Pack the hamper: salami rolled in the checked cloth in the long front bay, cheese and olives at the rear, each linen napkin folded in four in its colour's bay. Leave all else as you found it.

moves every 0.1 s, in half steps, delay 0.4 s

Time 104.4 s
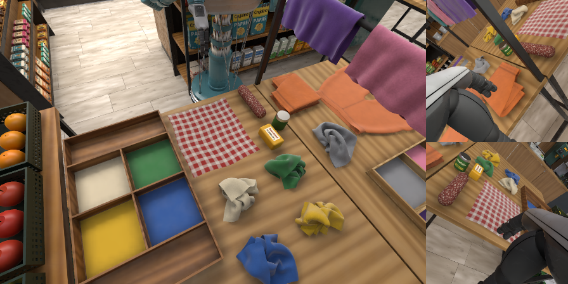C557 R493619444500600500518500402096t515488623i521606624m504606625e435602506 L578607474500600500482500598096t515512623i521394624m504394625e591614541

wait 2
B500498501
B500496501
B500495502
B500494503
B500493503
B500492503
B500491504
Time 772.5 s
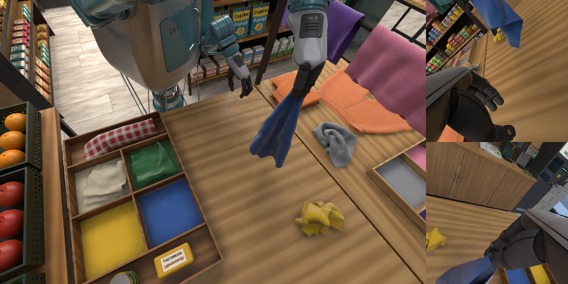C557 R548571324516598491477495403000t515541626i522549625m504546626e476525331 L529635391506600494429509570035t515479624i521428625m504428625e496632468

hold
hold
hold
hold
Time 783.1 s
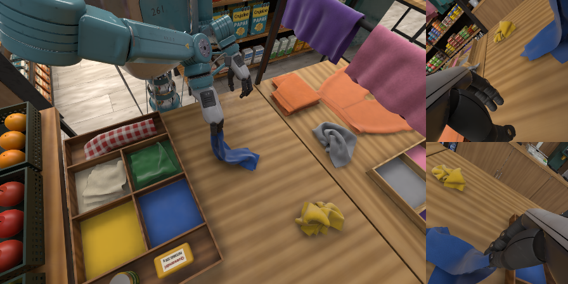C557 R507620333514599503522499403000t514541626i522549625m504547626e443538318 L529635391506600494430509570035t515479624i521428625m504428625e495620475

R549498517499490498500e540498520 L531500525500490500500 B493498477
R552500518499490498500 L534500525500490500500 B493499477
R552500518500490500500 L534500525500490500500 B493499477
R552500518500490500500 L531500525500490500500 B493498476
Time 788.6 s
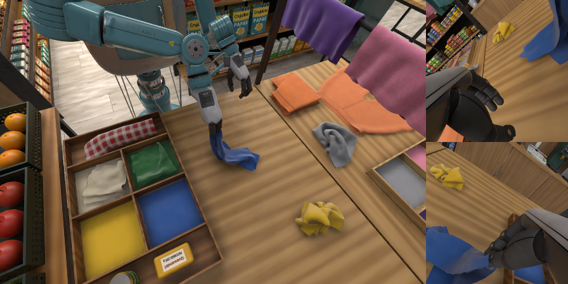C557 R506620333513599503522500402000t515541626i522549625m504547626e423553356 L528634390506600494431509572035t515479624i521428625m504428625e503627472

R478524493498490505500e476530488 L505500461496526497500
R480526492498488505500 L506500461496524497500t500502500
R480526492500488504500 L506502463495522498500
R480526492498488505500 L507504465493522499500
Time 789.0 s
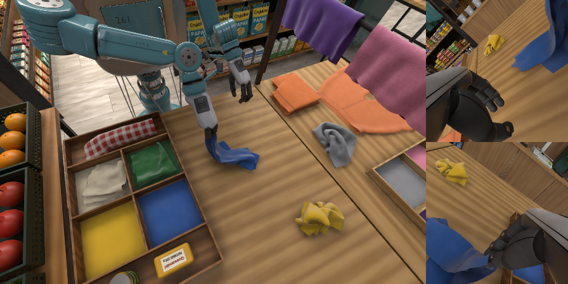C557 R501625332510599503530500405000t514541626i522549625m504547626e417560352 L529635382506599490445511583030t515475624i521430625m504429625e509626468

R481524494497488504500 L507508467493520499500
R481524494497488504500 L507512467492520497500
R479526495497488504500 L507516465492520497500
R480526497500486504500 L507518467492520497500
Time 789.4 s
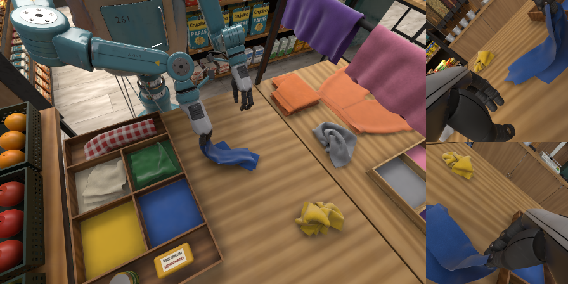C557 R497629330507600503537500407000t514541626i522549625m504547626e413563350 L530635374506599487459514590034t515477624i521429626m504428626e513625466

R481526494500486504500 L507520467492518497500
R483526493497488504500 L508522469493518499500
R487522496497490504500 L507518474493516499500
R490514498499492503500 L504514482495512498500
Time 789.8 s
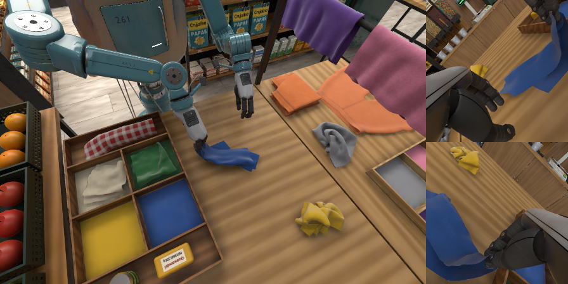C557 R492636329503600501546500411000t514541626i522549625m504547626e408566348 L532638365505598481475520595034t515478624i521429626m504428626e518623464

R496508500 L502508490
R497502499 L501502497
hold
hold
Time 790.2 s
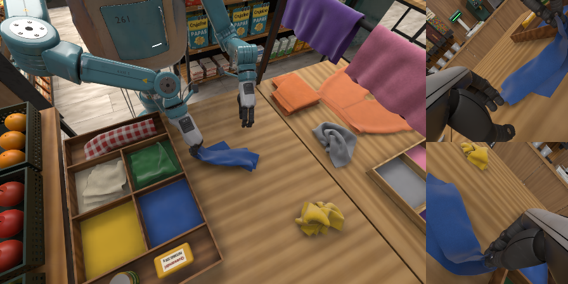C557 R489640328500600500553500415000t514541626i522549625m504547626e406568347 L533642360504597476486524596034t515478624i521429626m504428626e520622463

R500500500
hold
Lt500498501i500502500m500502500
L499502494501502502500t500495499i500505499m500502499
L499504485503504501500t500498500i500502500m500502500
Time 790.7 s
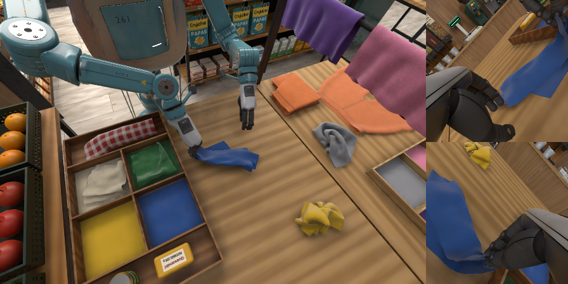C557 R489641328500600500554500416000t514541626i522549625m504547626e406568347 L534642358503597474489526596034t515478624i521429626m504428626e521621462

L499508476507506501500
L499510471509508500500
L498512470509510500500t500501500
L500512470509510500500
L500512470507508501500
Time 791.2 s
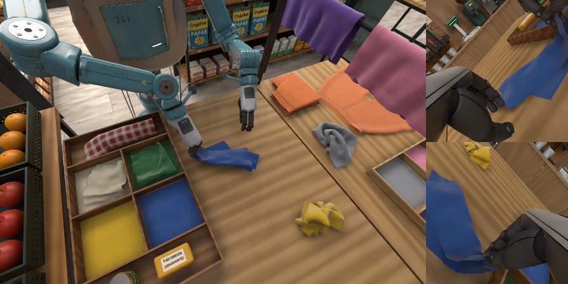C557 R489641328500600500554500416000t514541626i522549625m504547626e406568347 L533643356502597477491523597029t515475624i521431626m504431625e522620459

L499512469507508501500
L498514470509508500500
L498514470509508500500
L499514469507506501500
